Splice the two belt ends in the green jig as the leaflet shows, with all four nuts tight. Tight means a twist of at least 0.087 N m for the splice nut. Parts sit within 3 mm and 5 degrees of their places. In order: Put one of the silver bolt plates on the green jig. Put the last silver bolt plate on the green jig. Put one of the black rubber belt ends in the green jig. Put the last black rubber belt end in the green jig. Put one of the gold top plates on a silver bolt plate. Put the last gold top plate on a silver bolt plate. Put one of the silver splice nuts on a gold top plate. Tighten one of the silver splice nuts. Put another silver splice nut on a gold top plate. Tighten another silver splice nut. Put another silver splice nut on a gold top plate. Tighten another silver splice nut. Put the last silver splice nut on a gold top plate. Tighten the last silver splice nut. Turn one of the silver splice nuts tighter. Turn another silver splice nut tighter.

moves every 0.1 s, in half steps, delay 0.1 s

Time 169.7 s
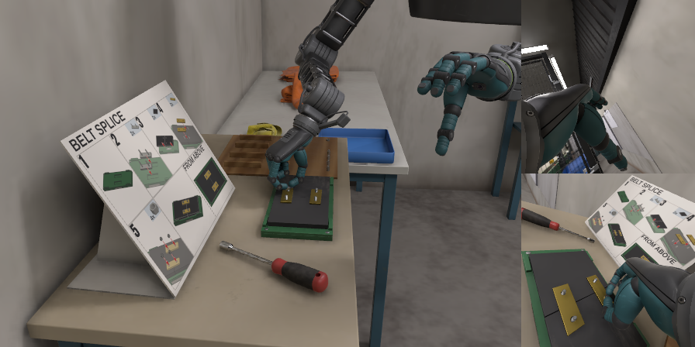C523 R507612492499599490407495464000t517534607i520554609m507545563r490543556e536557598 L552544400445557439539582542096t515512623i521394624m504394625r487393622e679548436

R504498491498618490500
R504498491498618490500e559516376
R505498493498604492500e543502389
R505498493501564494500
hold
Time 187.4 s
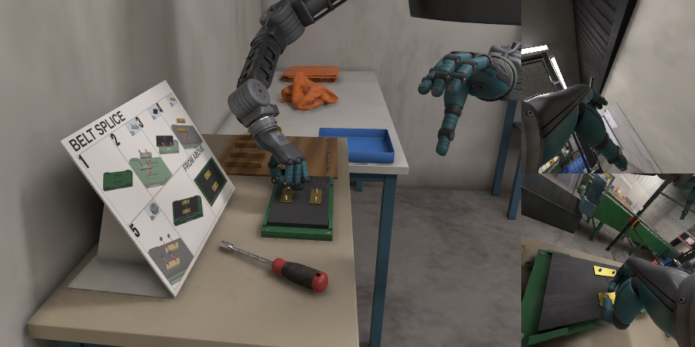C523 R508612490498600491573495432005t517533607i518561608m506543574r490540566e509532587 L552544399445557439539582542096t515512623i521394624m504394625r487393622e679548436

R502502502502382510500e510482386
R502504502502382512500
R500502502502382512500
R498504502504392511500e520478416
R498502502504432507500
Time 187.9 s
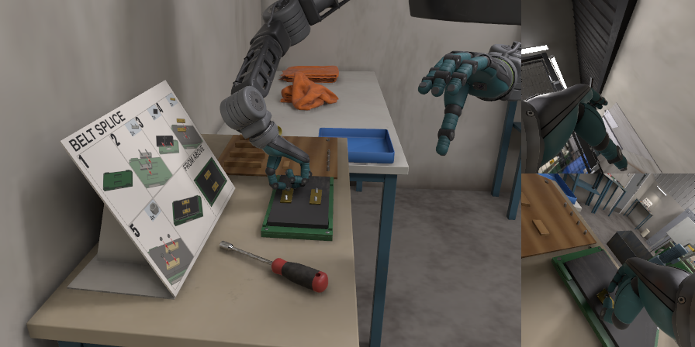C523 R510613490499599489594505535005t517533607i518561608m506543574r490540566e512528561 L552544399445557439539582542096t515512623i521394624m504394625r487393622e679548436

R496502503503472505500
hold
hold
Rt500501500i500498500
R500500500500502500500t501505500i501495500
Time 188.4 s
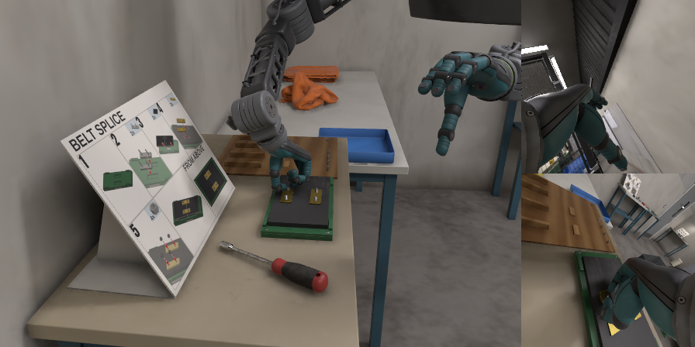C523 R509613491499600490578507562005t517533607i518561608m506543574r490540566e513526554 L552544399445557439539582542096t515512623i521394624m504394625r487393622e679548436

Ri501494500
R500500500500504500500t500503500i501494500
R500500500500504500500t500497500i501494500
R500502500500504500500t500500498i500497498
R500502500500504500500t501504497i501495496m500500497r500500498
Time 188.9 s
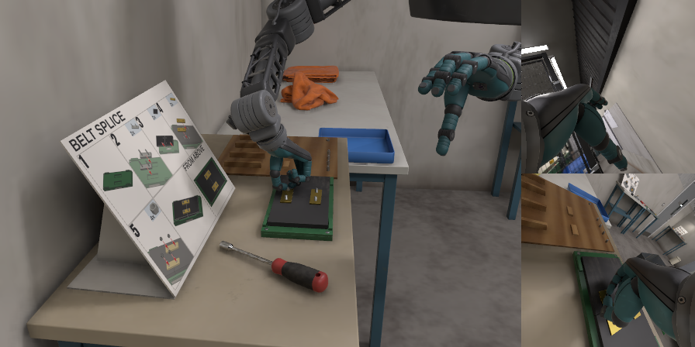C523 R509613491498600490579507560000t518536607i519557609m506543574r490540566e513526555 L552544399445557439539582542096t515512623i521394624m504394625r487393622e679548436

R500500498500510500500t501508496i501494495r500500497
R500500498500522498500t501507497m500500497
R500500498499556494500t500508496i501492495m500500497r500500497
R500500498498592492500t501508496m500500497r500500497
R498500498498614490500m500500497e481518596
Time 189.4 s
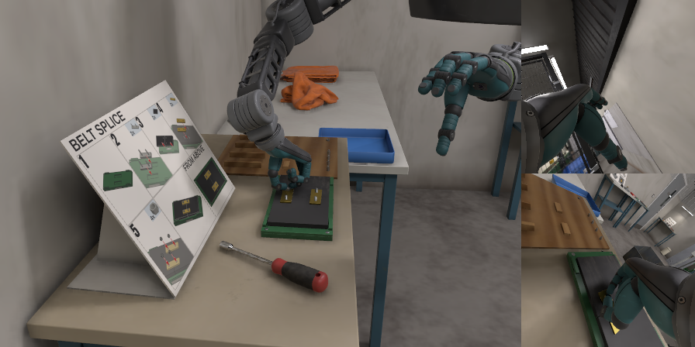C523 R510613491498600491586506550000t518535606i519556608m506544571r490540563e512527558 L552544399445557439539582542096t515512623i521394624m504394625r487393622e679548436

R498500498498618490500m500500497r500500497
R498500498498618488500
R498500500496616489500m500500497r500501497e498512613
R498500500496610491500
R498500500498602492500
